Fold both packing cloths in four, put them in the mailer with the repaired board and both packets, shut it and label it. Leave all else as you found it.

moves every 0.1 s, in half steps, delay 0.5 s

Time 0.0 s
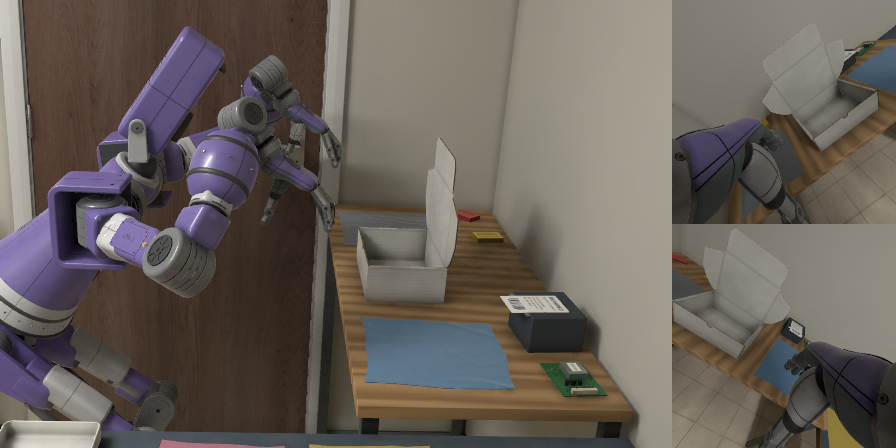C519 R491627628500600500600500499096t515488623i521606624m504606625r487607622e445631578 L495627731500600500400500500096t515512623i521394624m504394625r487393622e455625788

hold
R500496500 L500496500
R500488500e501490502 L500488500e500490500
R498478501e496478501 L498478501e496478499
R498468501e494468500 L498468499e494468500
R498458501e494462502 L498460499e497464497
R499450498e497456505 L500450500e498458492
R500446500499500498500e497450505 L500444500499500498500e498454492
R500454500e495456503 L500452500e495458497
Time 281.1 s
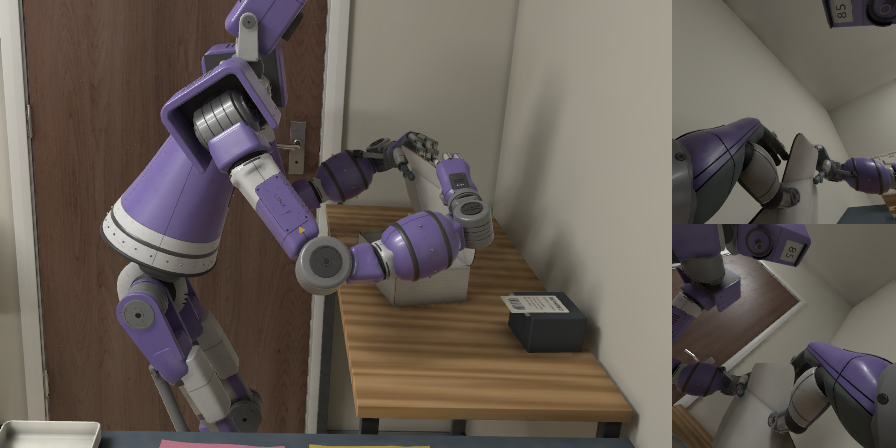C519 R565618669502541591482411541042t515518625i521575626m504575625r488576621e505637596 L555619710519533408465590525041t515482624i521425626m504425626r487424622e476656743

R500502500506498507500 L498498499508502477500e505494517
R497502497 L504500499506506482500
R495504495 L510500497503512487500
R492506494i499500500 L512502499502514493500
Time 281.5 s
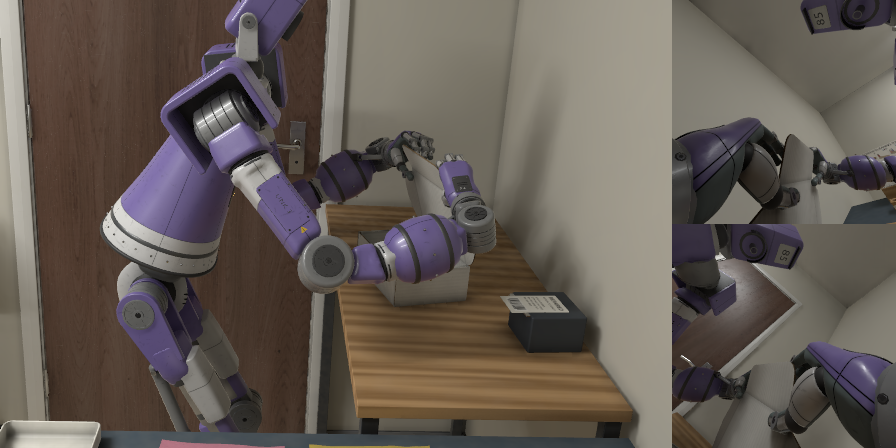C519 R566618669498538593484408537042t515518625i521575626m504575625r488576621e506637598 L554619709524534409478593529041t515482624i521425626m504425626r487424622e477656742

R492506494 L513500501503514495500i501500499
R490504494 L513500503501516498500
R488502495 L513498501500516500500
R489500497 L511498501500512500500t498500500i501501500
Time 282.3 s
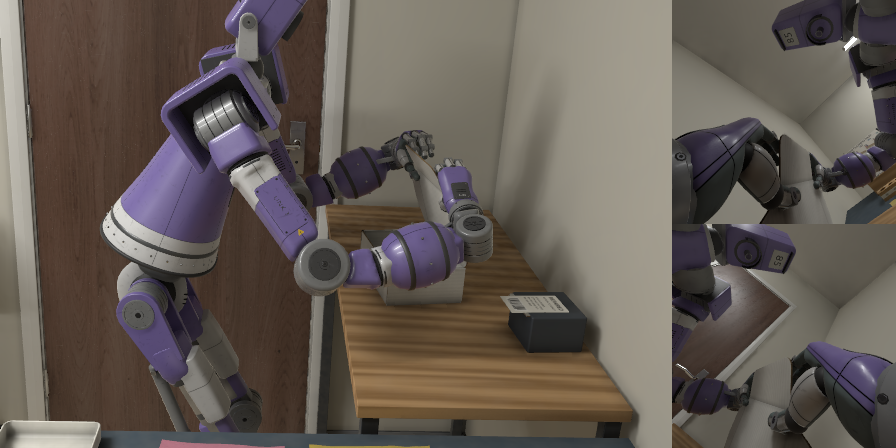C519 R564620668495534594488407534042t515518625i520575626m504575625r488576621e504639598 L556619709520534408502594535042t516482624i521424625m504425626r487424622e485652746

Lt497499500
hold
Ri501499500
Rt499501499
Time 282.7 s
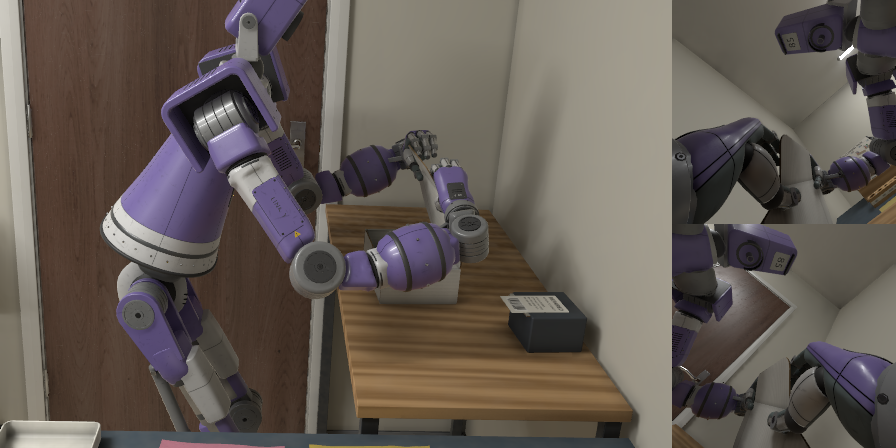C519 R562620667495534594488407534042t515518625i520575626m504575625r488576621e502639597 L557619709513534407505593535042t516482625i521425625m504425626r487424622e490650747

Li500501501
R498500501501498498500t498500499i501498500 L498500501501500496500
R498500501502498493500t498500500 L498502501500500492500t498499499i500502500
R496500499501500487500 L496502499501500487500
R494498500501500481500 L495502497503500481500
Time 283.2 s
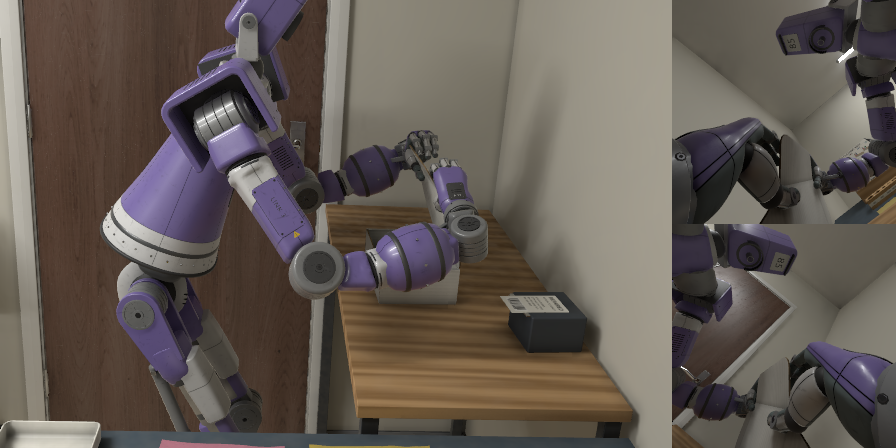C519 R562620667495534594488407534042t516518625i521576625m504575625r488576621e502639597 L558619708512534407505594535042t515482625i521424625m504425626r487424622e491649747

R493498498503498479500 L493502498504502476500i499501500
R493500498504498476500 L493502498502502477500
R494502500504498474500i500500501 L493502498502500477500i500501500
R492504500502498477500t497501501 L492504500504500474500
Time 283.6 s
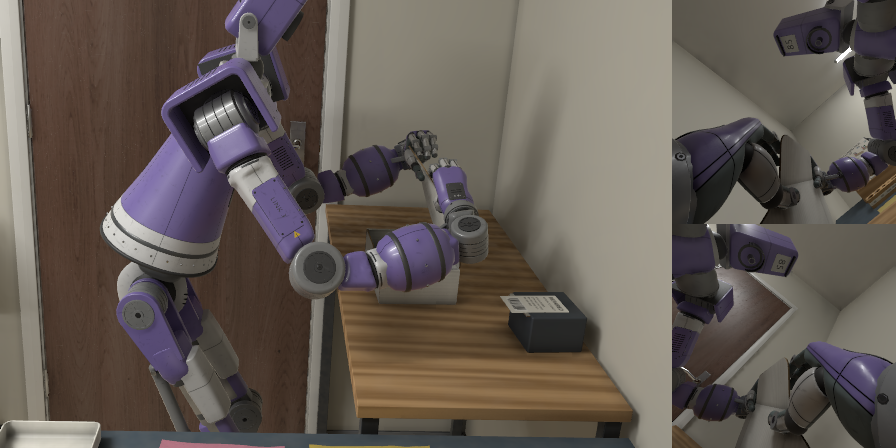C519 R562620667495534594486407533041t516519624i521575625m504575625r488576621e502639597 L558619708513534407507593535041t515481625i521425626m504425626r487424622e491649746

R494502502502498477500 L494506500504500474500
R496504501502498477500t496502500 L496506499502502475500i501501500
R496504499502500475500i501500500e503496497 L496506499502502477500t498501501
R494506500502500475500 L495508497504502474500
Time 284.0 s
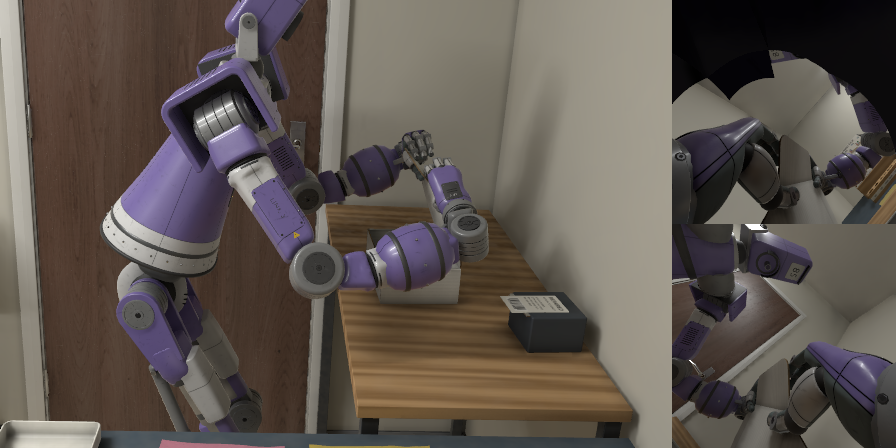C519 R561620667500532595473409531042t516518624i521574625m504575625r488576621e502640598 L557619708518533407522591536041t515481624i520425626m504425626r487424622e491649745

R494506502502500475500i501501499 L495508497504500474500e500498506
R495508503502498475500 L496510499504500474500i502501500e494496518
R495510503502498477500t496503499 L496512499504502476500e493496522
R496508501503498479500 L496512499503502479500i502502499e494496518
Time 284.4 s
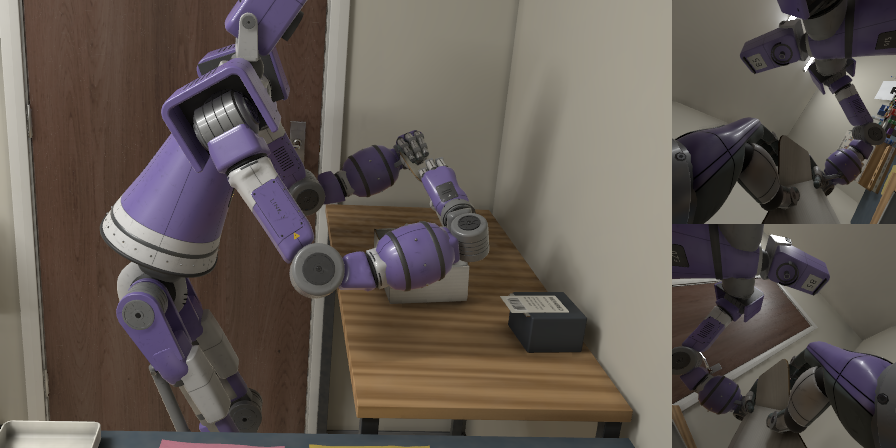C519 R560620667505530595457414529043t516517625i521574626m504575625r488576621e502641599 L555620708524530408537585538041t515481624i520425626m504425626r487424622e492650745

R496508501502500483500 L497510497502502483500t497500499e495498514
R498504501501500487500 L498506499503500487500e497496513
R500504500500500492500 Le499498511
L500502500501502496500
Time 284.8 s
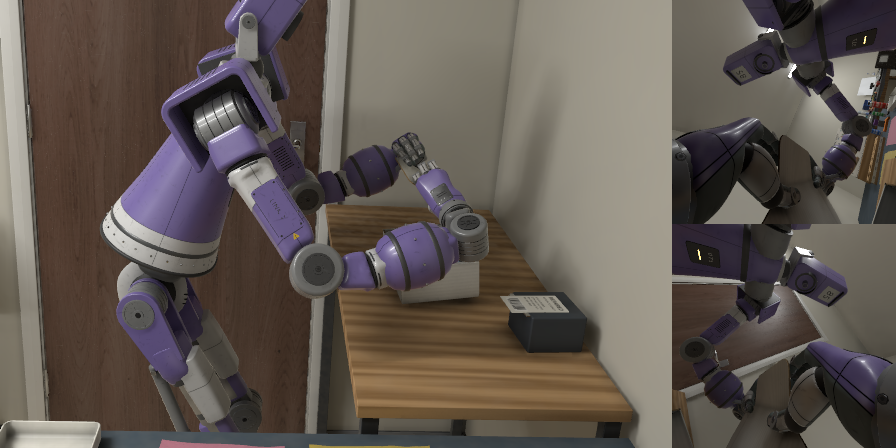C519 R559622667511527596443423528042t516518625i521574625m504575625r488576621e502641599 L554622708529527408552576539042t515482625i520425626m504425626r487424622e491649746

Ri500500501
hold
hold
Rt497501500
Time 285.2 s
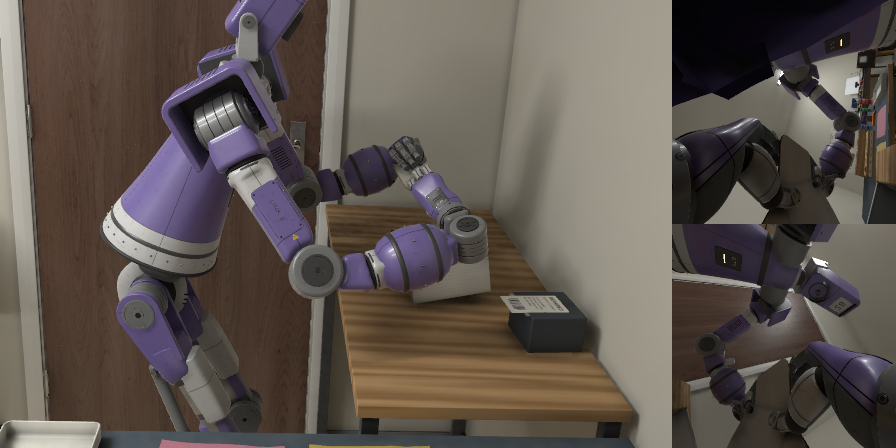C519 R558623667514524596434430527041t515519624i521575625m504575625r488576621e502641600 L554624708532525409561568540041t516482624i521425625m504425626r487424622e490649749

L500500500501500502500i500501501
R500498500499500502500 L502500499501500504500t496500500
R500498500498500507500t498501500 L502498499502502506500
R502498499497500511500i499500500 L502498501500502508500
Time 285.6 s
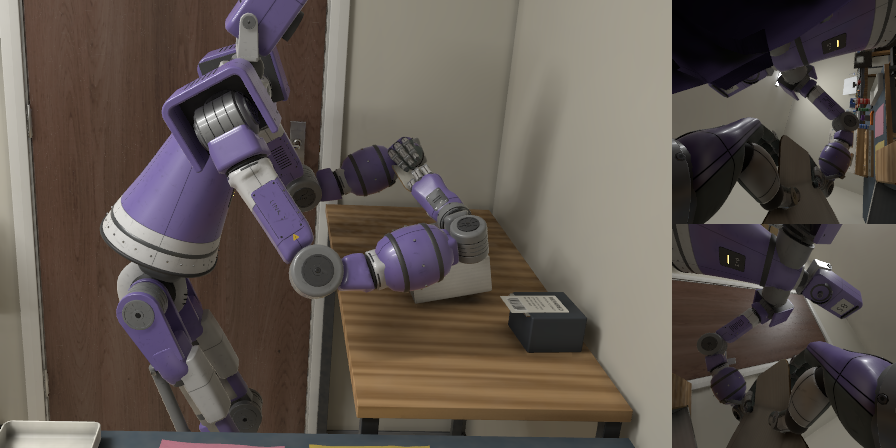C519 R559623667514524596433431527041t515519624i521575626m504575625r488576621e502641600 L554624708532524409562568540041t516482624i521425625m504425626r487424622e490649750

R502498499497500513500 L502496501499500513500
R502498501497500513500i500500499 L502496501500500515500
R502498501497500513500 L502498501499500513500t498500500i501502499
R502496499497500513500 L504498501499500513500
R502496499497500513500t500500499 L504498499499500513500
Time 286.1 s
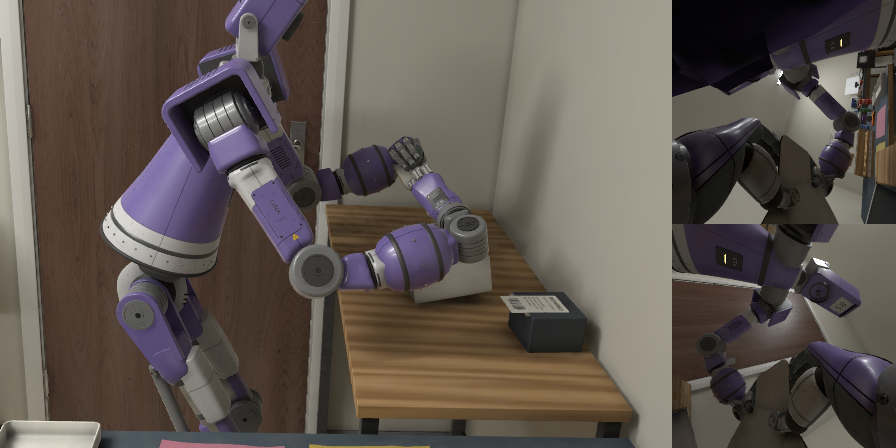C519 R559623667514524596435430527042t514518624i521575626m504575625r488576621e502641600 L554624708532525409560569540041t515481624i521425626m504425626r487424622e490649750

R502496501497500513500 L502496499499502513500t499500500
R504498501499500513500 L502496499500502515500i501501500
R504498499499500513500 L502496499500500515500t500500499
R504498501497500513500t501499501 L502498501499500513500t501500500
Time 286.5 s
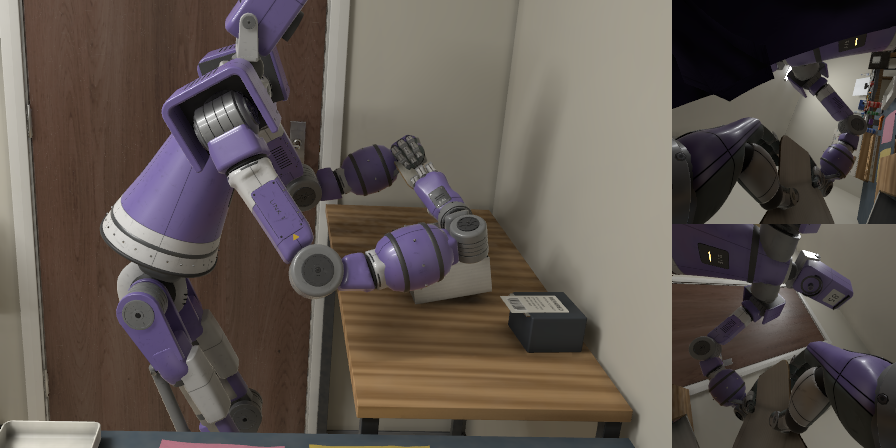C519 R559623667511527596442424529041t514519625i521575625m504575625r488576621e502641599 L555623708529528408553575539041t514481624i521425626m504425626r487424622e490648750

R504498501498500515500 L504498501499500513500
R506498500498500515500 L504498499497500513500
R504498501500500515500 L504498499498500515500t501500500
R504496501499500513500 L504498499500500515500i499500500
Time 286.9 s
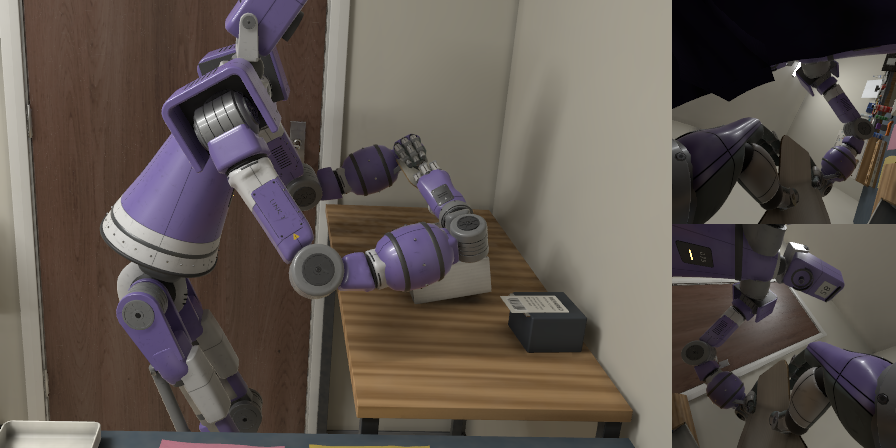C519 R559622667508530595450419530041t514519624i521575625m504575625r488576621e502641599 L555622708525530408545581538041t513482624i521425625m504425626r487424622e490648751

R504498499497500513500 L504496501499500513500
R504498499498500515500 L504498501499500513500
R502498501500500515500 L504498501498500515500
R502498501499500513500i500499501 L504498501497500513500
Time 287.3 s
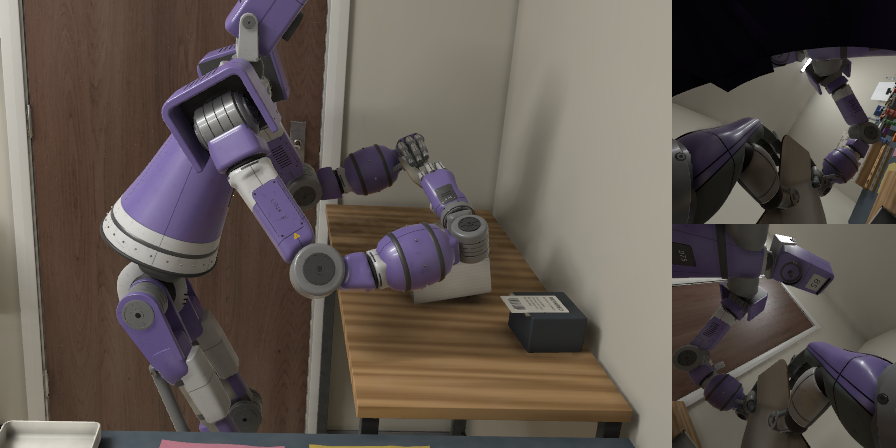C519 R560622667505532595459414531042t515518625i521575625m504575625r488576621e502640599 L556622708522531408536585538041t514482624i522426625m504425626r487424622e490648751

R502498501499500511500 L504500501499500513500i500499500
R502500499499502511500e500496492 L502500499501500510500
L502498499500500506500
R500500500499500504500
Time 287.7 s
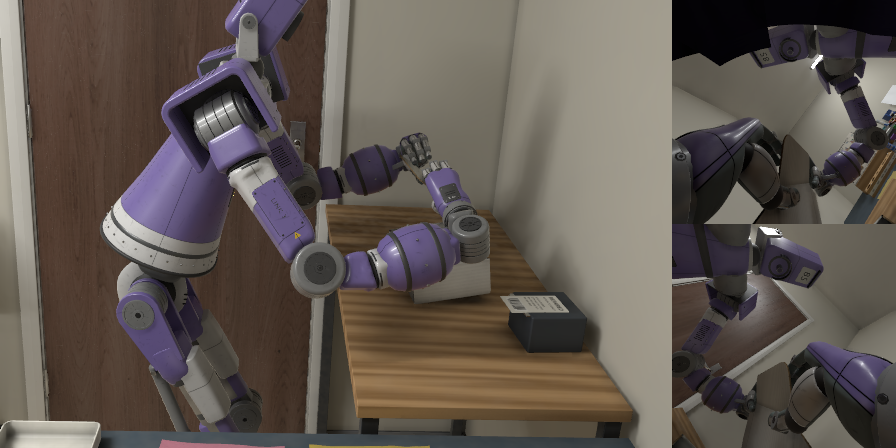C519 R561621667501533594468411532042t515518625i521576625m504575625r488576621e503640599 L556621708519533407527589537041t515482624i521426625m504425626r487424622e490648752

hold
Ri500500499 L500498500
hold
hold
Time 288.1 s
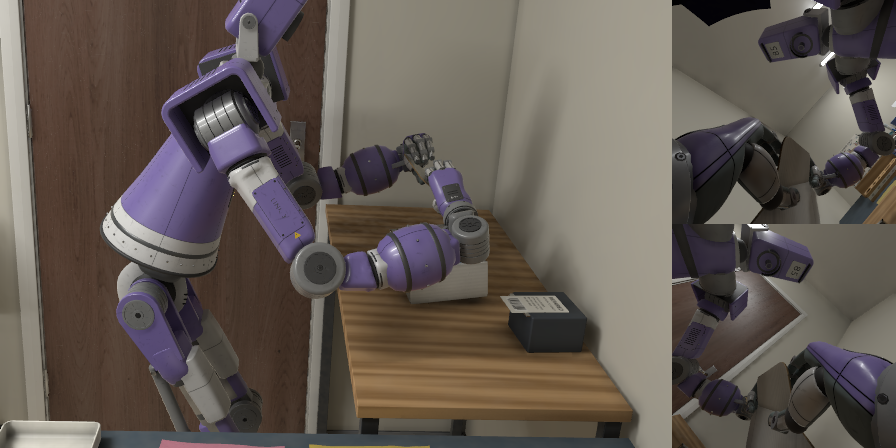C519 R561621667499534594476409533042t515518625i521575626m504575625r488576621e502640598 L557621708516534407519591536042t515482624i521425625m504425626r487424622e490648752

L499500513501500502500
Ri501500500 L498498525
L499496544
L499496558
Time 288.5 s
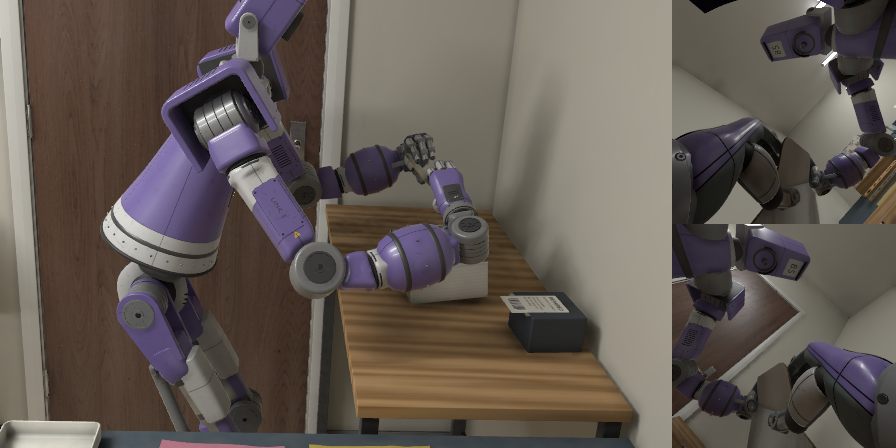C519 R562621667498534594478408533042t515518625i521575626m504575625r488576621e502640597 L557621708515534407518592536042t515482624i521425625m504425626r487424622e490647752

L492496564
L484498556501498502500e484490533
L474500536503492510500
L468504513505484517500
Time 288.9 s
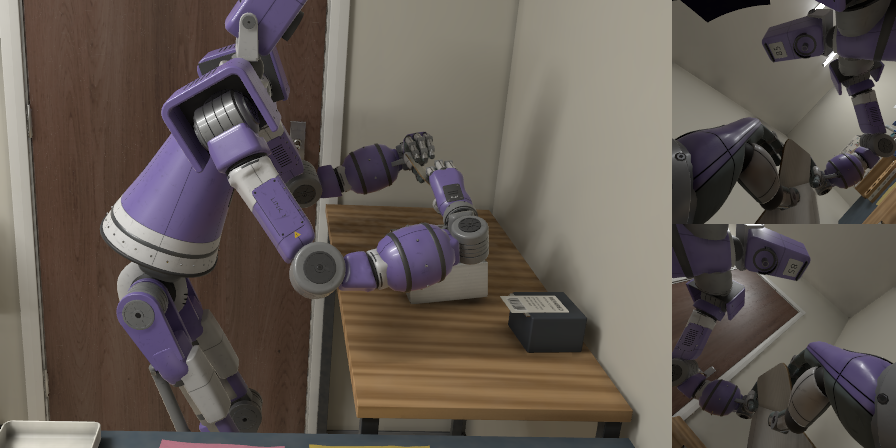C519 R562621667498534594478408533042t515518625i521575625m504575625r488576621e502640597 L557621710515534407517592536042t515482624i521425625m504425626r487424622e490647753

Ri500500501 L461510502508480521500
L456516499508478523500
L458518499506480523500
Ri500499500 L466522497506480523500
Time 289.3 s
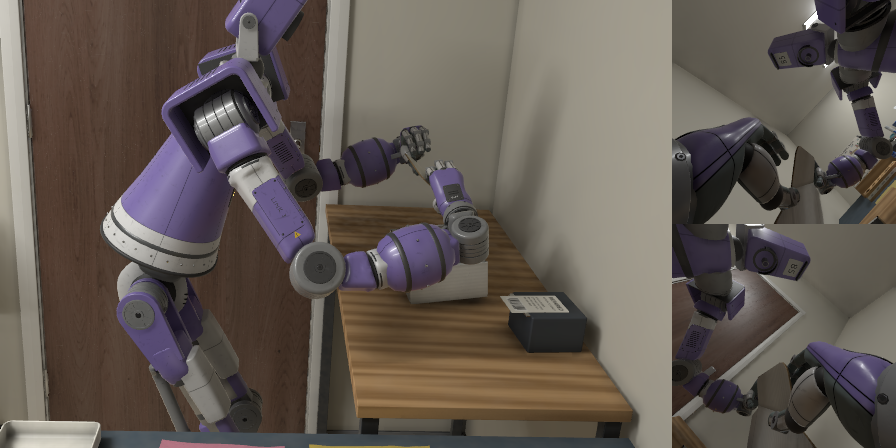C519 R562621667498534594478408533042t515518625i521575625m504575625r488576621e502640597 L556620723515534407516592536042t515482624i521425625m504425626r487424622e489644759

L480522495506480521500
L490524492506478523500
L496524485508478523500
L500528475508480523500
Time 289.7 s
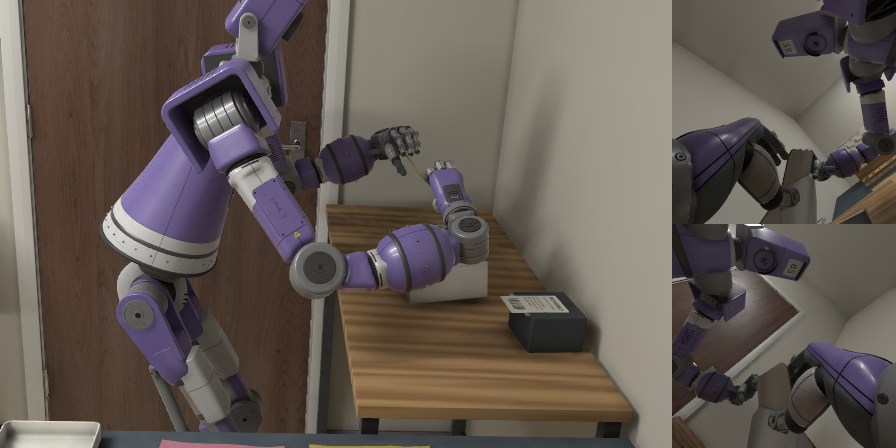C519 R561621667498534594478408533042t515518625i521576626m504575625r488576621e502640597 L548622725522541412498591542042t515482624i521425625m504425626r487424622e474648763

Ri500499499 L503530470506480523500
L503530466506480523500
L501530465508480521500
L500530461508478523500
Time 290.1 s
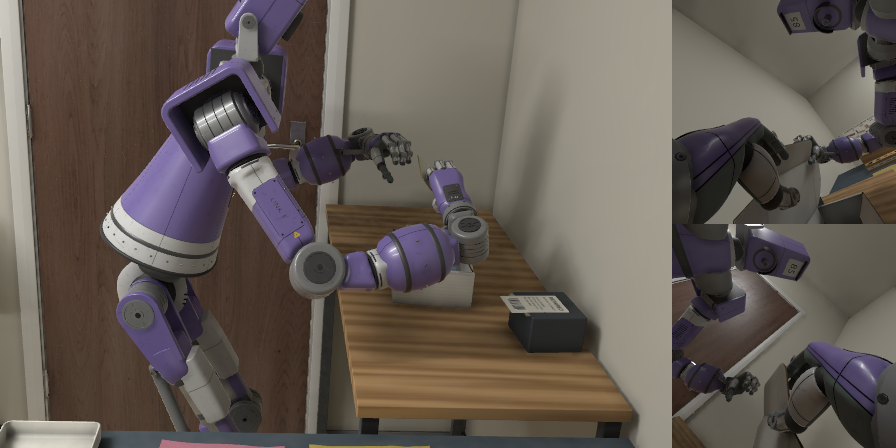C519 R561621667498534594478408533042t515518625i521576626m504575625r488576621e502640597 L544627724528550418476586544042t515482624i521425625m504425626r487424622e460649764

Rt499501499 L499530459508478523500
Ri500498500 L499526457508478523500
L499524459508480523500
L502520462506480521500
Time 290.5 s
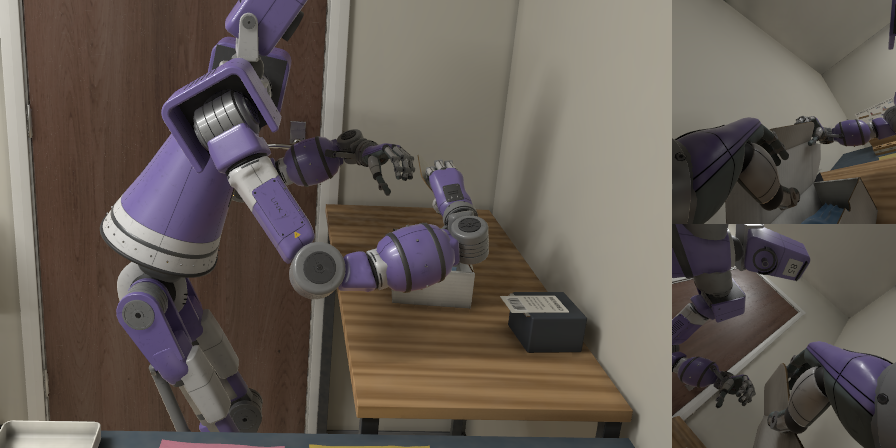C519 R561621667498534594478408533042t515518625i521576625m504575625r488576621e502640597 L544634718530559425455578544042t515482624i521425625m504425626r487424622e452649764

L507518463506478521500
L507516463508478523500
Rt499499501 L507514463508478523500
L508514461508478523500
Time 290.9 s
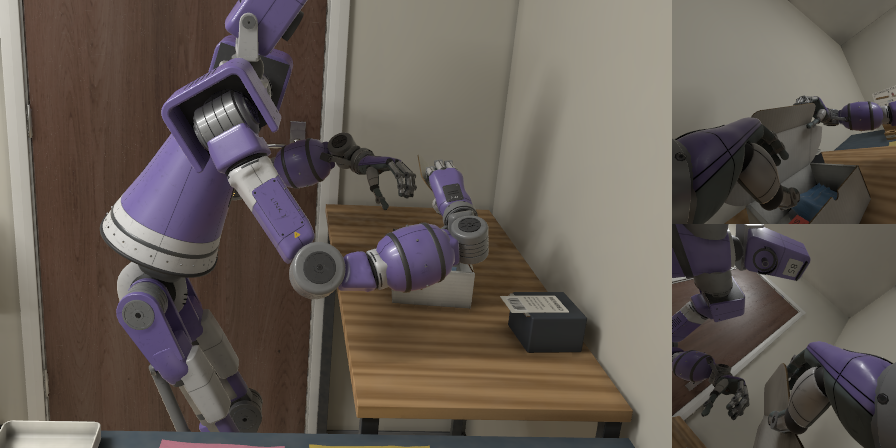C519 R561621667498534594478408533041t515519624i521575625m504575625r488576621e502640597 L544640710530569434436566539042t515482624i521425625m504425626r487424622e447648765

L511512462508480523500
L514512465508480523500
L511512464508478523500
L509512464508478523500
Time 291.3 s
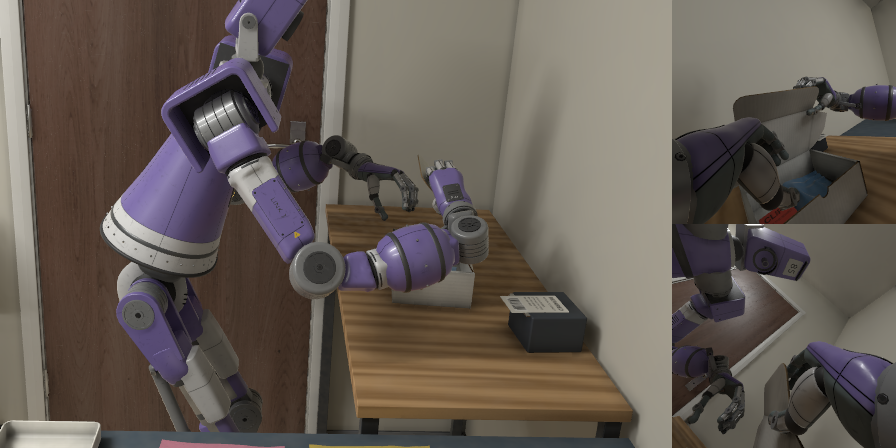C519 R561621667498534594478408533041t515519624i521575625m504575625r488576621e502640597 L545645702528577442421552531042t515482624i521425625m504425626r487424622e449651760

L509512463508478523500e548508454
L509514463509480525500e554502471
Rt499501499i501498500 L509514464508480523500e556498477
L507512463508480523500e556496477
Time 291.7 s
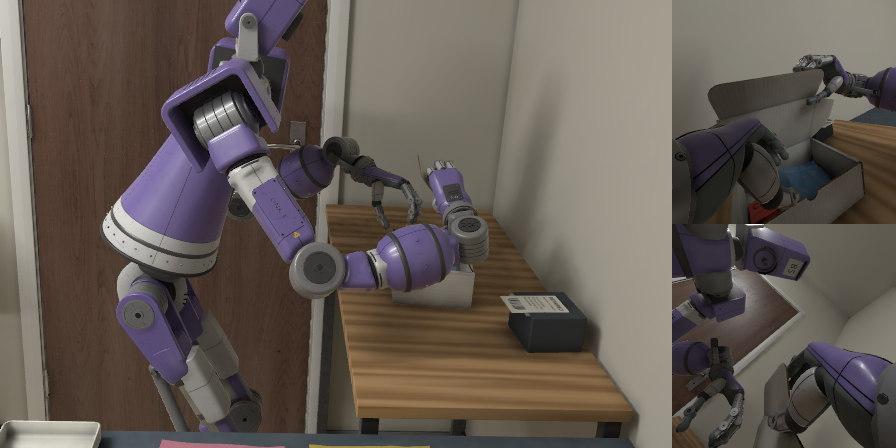C519 R561621667498534594478408533042t515518625i521575625m504575625r488576621e502640597 L547648694522584451409536521042t515482624i521425625m504425626r487424622e456657747

L503512466508482521500e553494482
L505512472507484517500e548492487
Rt499500500 L505510480504488514500e538492494
L505506486503492510500e528494497
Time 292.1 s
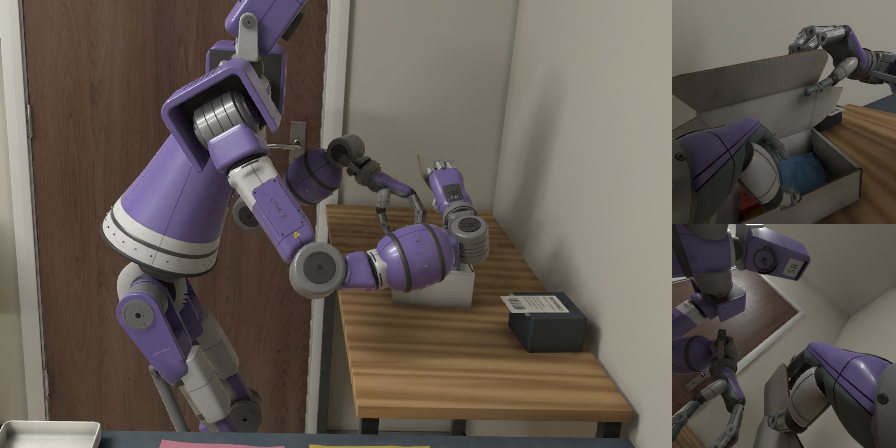C519 R561621667498534594478408533042t515518625i521575625m504575625r488576621e502640597 L548651686514590458402519507042t515482624i521425625m504425626r487424622e465659737

L502502493502496506500e516496498
hold
hold
Rt499500501
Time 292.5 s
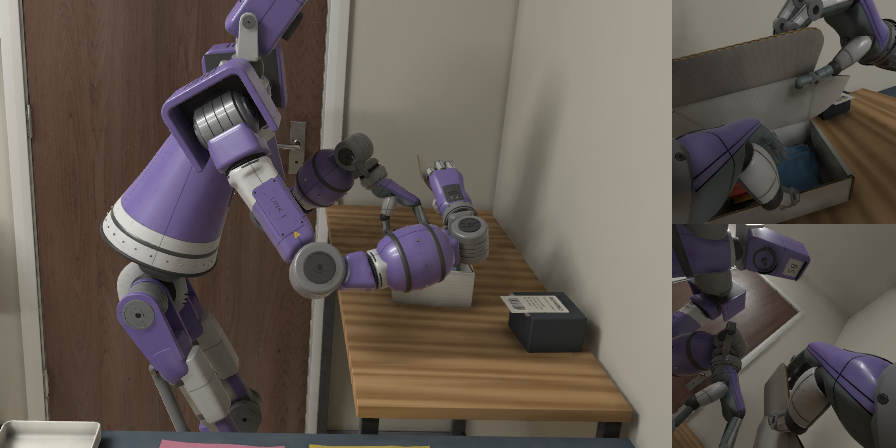C519 R561621667498534594478408533041t515519624i521575625m504575625r488576621e502640597 L549654680506593465400504494042t515482624i521425625m504425626r487424622e476658733

Ri500498500
L496502499500504500500e499498513
Rt499500500 L489506497500508500500e500498523
L482510496499516498500
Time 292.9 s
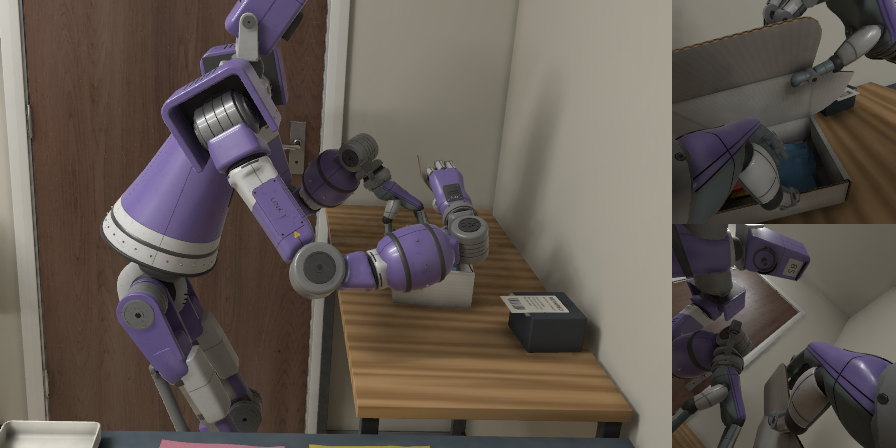C519 R561621667498534594478408533041t515519624i521575625m504575625r488576621e502640597 L550655678503594466401499490042t515482624i521425625m504425626r487424622e480657732

Ri500498500 L480516495500520500500
L485520498500518500500
Rt499501499 L491524498500514500500
L496526501
L498526501
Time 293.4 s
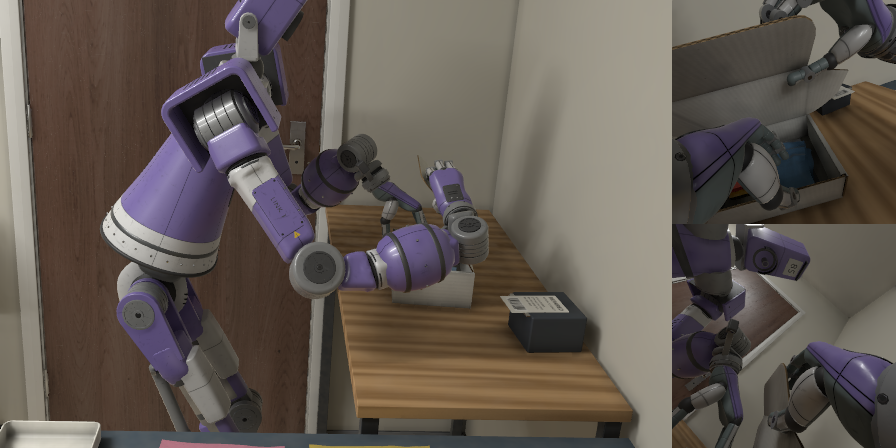C519 R561621667498534594478408533042t515518625i521575626m504575625r488576621e502640597 L548655677502594466400500494042t515482624i521425625m504425626r487424622e480656735

L500520500
L500514500
Ri500499499
hold
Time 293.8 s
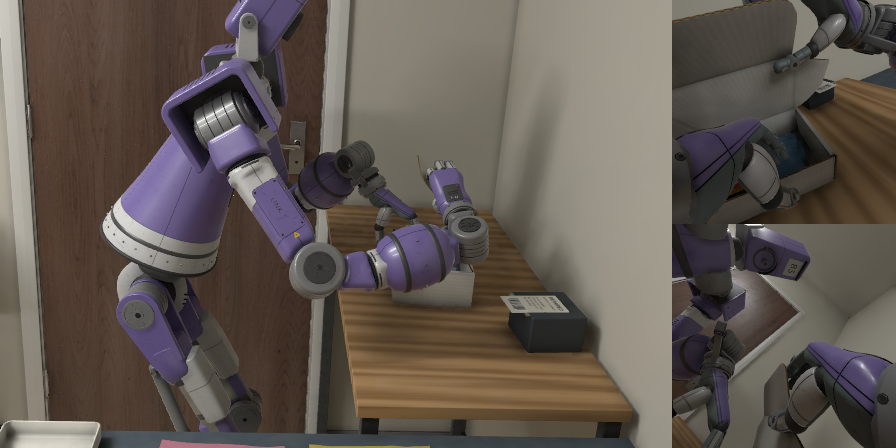C519 R561621667498534594478408533042t515518624i521575626m504575625r488576621e502640597 L545660677498594466400500506042t515482624i521425625m504425626r487424622e477656739

hold
Ri500499500
Lt500497500i500502500m500503500r500503500
Rt500500501 Lt500495500i500504500m500505500r500505500
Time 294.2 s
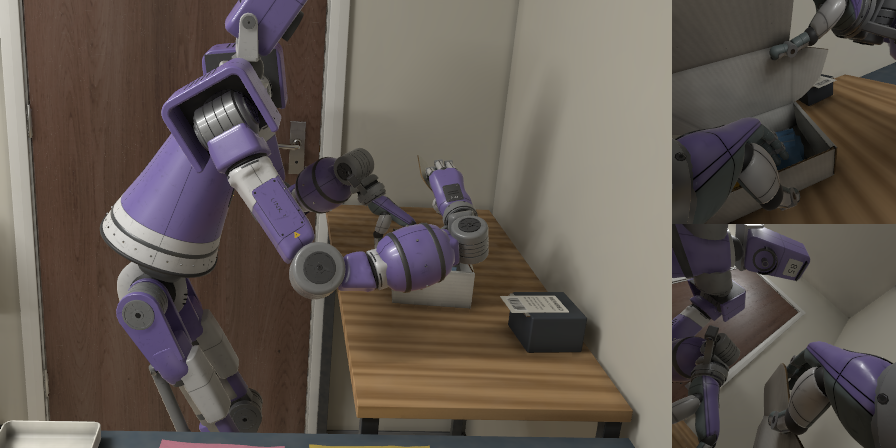C519 R561621667498534594478408533041t515519624i521575626m504575625r488576621e502640597 L545664677498594466400500506042t515482624i521425625m504425626r487424622e475657741

Li500504500m500505500r500505500
Lt500496500i500504500m500506500r500505500
Lt500496500i500504500m500506500r500505500
Lt500496500i500504500m500506500r500505500
Lt500496500i500504500m500506500r500505500
Rt500500499 Lt500496500i500504500m500506500r500505500
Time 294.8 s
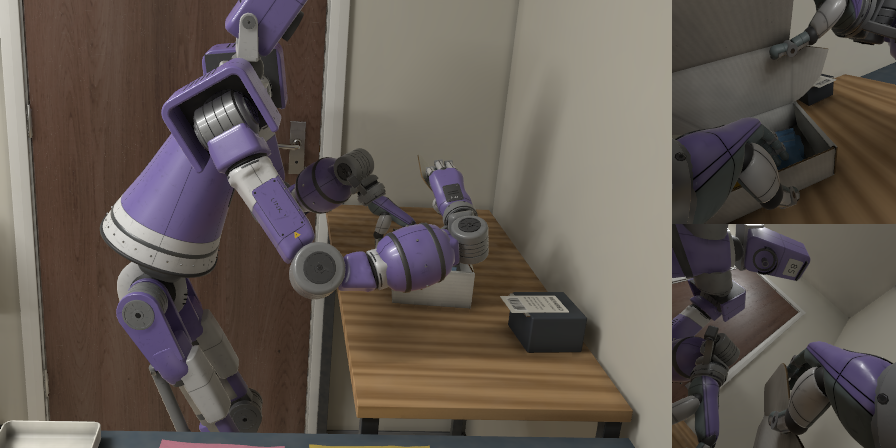C519 R561621667498534594478408533041t515519624i521575625m504575625r488576621e502640597 L545664677498594466400500506037t515479624i521427625m504428626r487427622e474657741

Lt500496500i500504500m500506500r500505500
Lt500496500i500504500m500506500r500505500
Lt500496500i500505500m500506500r500505500
Rt499500500i501498501 Lt500495500i500505500m500506499r500505500
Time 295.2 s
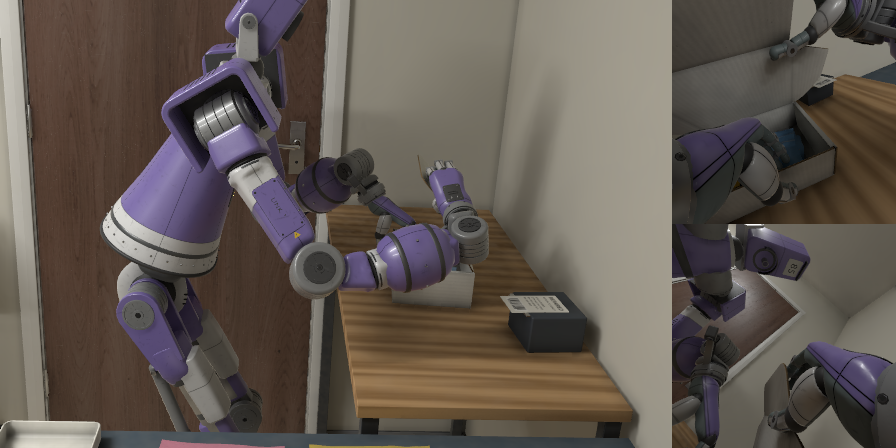C519 R561621667498534594478408533042t515518625i521575625m504575625r488576621e502640597 L545664677498594466400500506026t515474624i521432625m504435626r487434622e474657741

Lt500495500i500505500m500505499r500505500
Lt500495500i500505500m500503500r500505500
Lt500495500i500505500m501500500r500504500
Ri500499499 Lt500497500i500505500r500503500
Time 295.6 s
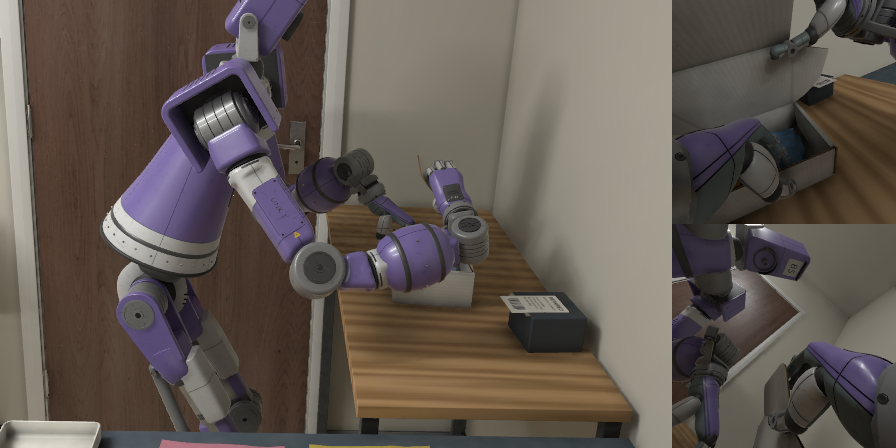C519 R561621667498534594478408533041t515519624i521575625m504575625r488576621e502640597 L545664677498594466400500506015t515470624i521437625m504443626r487440622e474657741

Lt500498499i500504500m500502499r500502500
Lt501491497i500504498m500505498
Lt502482493i499507496m500507497r501504498
Lt502476490i499510495m500508496r501505498
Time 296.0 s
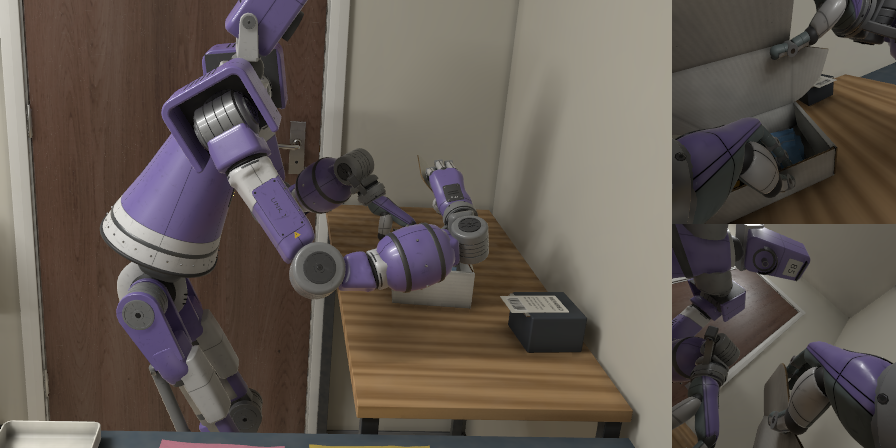C519 R561621667498534594478408533041t515519624i521575626m504575625r488576621e502640597 L545664677498594466400500506004t515464625i521443625m504448626r487446622e474657741

Lt502477491i499509496
Rt499500501 Lt502478491
R500500500500500500500 L498500501
R500498500501502502500 L494500502
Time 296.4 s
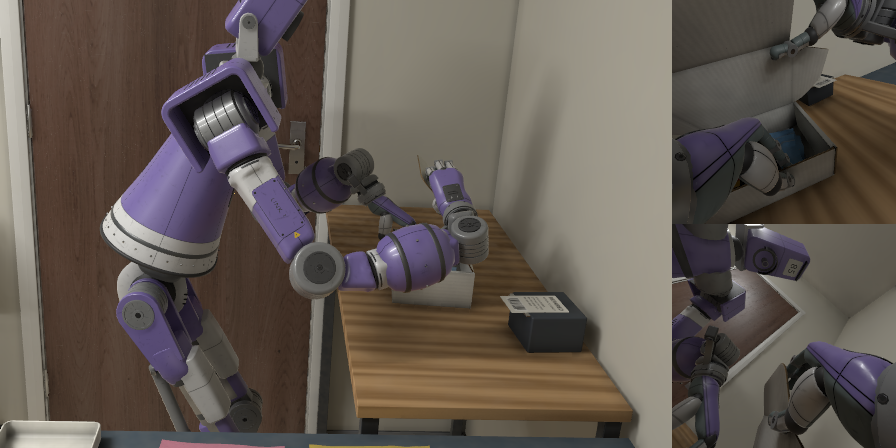C519 R561621667498534594478408533041t515519624i521575625m504575625r488576621e502640597 L545664677498594466400500506000t515463624i521448625m504448626r487448622e474657741

R498494501500502506500 L490498501500498500500
R498494501498502509500 L485498500500496500500
R500494500498504509500t500500499 L483498498
R502494499498504509500 L483498498500496500500
R504494499498504509500 L485498498
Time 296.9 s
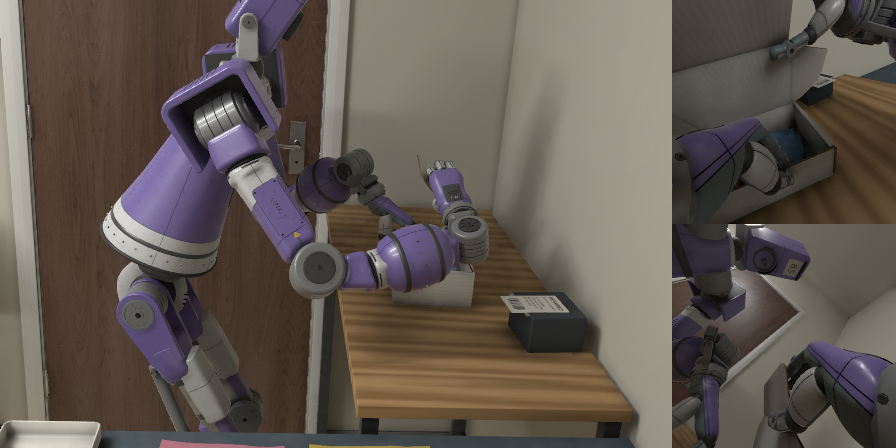C519 R561621667498534594478408533042t515518625i521575625m504575625r488576621e502640597 L545664677498594466400500506000t515461624i520448624m503449625r487449622e474657741

R502494501498504509500 L485500498
R502494501498504509500 L485500500498498501500
R502494499498504509500 L485498500500496500500
R502492499500504508500 L483498498500496500500
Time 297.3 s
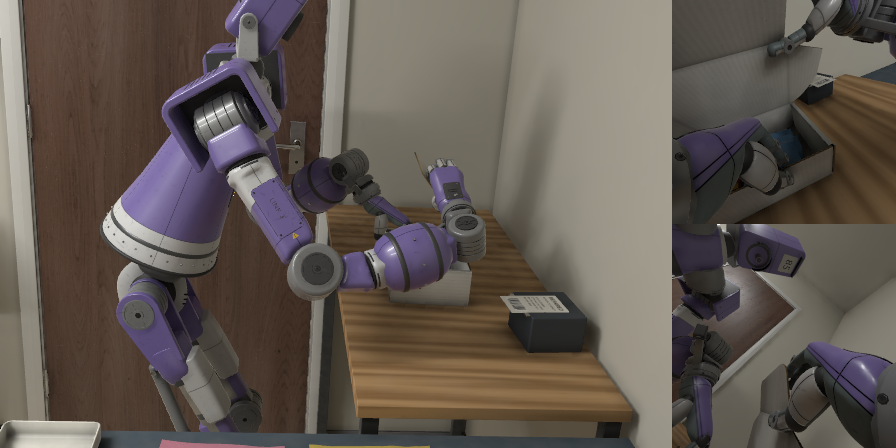C519 R561620667499535594484407534041t514519625i521575625m504575625r488576621e501640596 L542664677499594466400500505000t515461624i520448624m503449625r487450622e472657741

R502494499500504508500 L482500496
R502494499498502509500i500501500 L485500500501498502500
R500494500498502507500 L488500501
R500494500499502504500 L491502498500498500500
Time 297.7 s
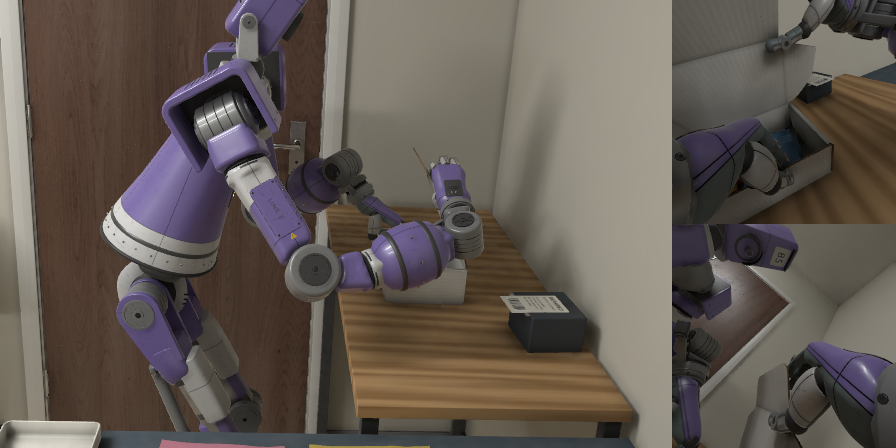C519 R562619667499536593491407536041t514518624i521575625m504575625r488576621e500640595 L539664676499594466400500503000t515461624i520448624m503449625r487450622e469658741

L495502497500498500500
R500500500501502502500 L498500499
R501500502
R500500500500500500500
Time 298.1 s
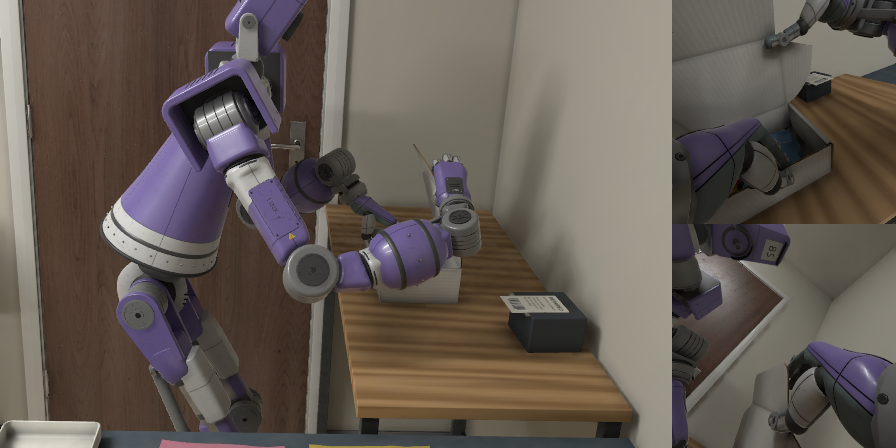C519 R562617667499537593498407537041t514518624i521574625m504575625r488576621e500640594 L536663676500594466400500501000t515461624i520448625m503449625r487450622e466658740

hold
R500500500
hold
R499500502501498496500
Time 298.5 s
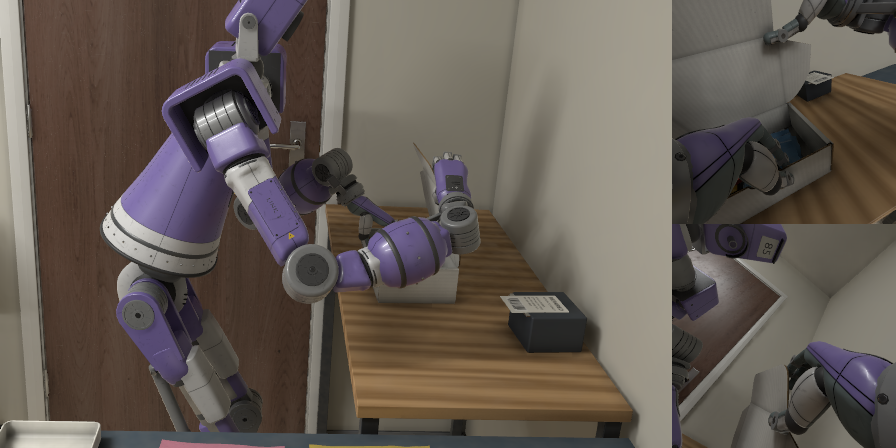C519 R562617667499537593501407537042t514518624i521575625m504575625r488576621e499640593 L534664676500594466400500500000t515461624i520448625m503449625r488450622e465658740

R497498505500496492500
R497500505500494485500
R495502505501492481500
R495502505501492481500
R495500505501492481500
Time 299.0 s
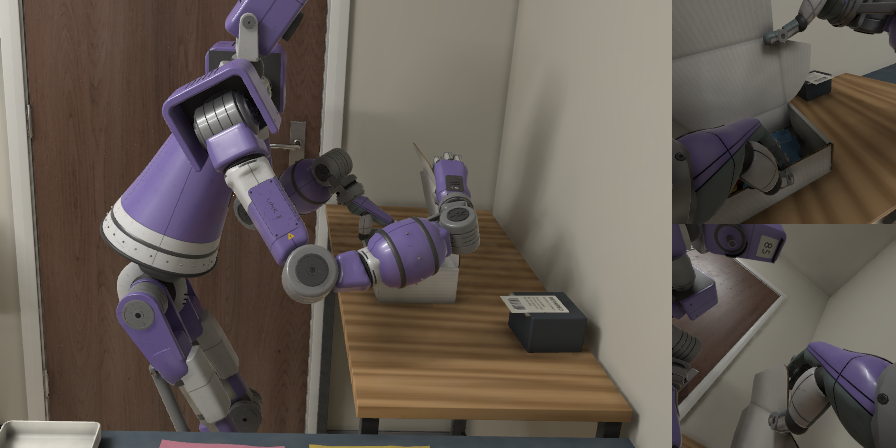C519 R562617667499537593500407537042t514518624i521575625m504575625r488576621e499640593 L534664676500594466400500500000t515461624i520448625m503449625r488450622e465658740

R495500503501494479500e512492505
R494502502500496477500t499501500i500499500e509494502
R496504499502498477500e505498503 Lt501479491r500503498
R496504499502498477500
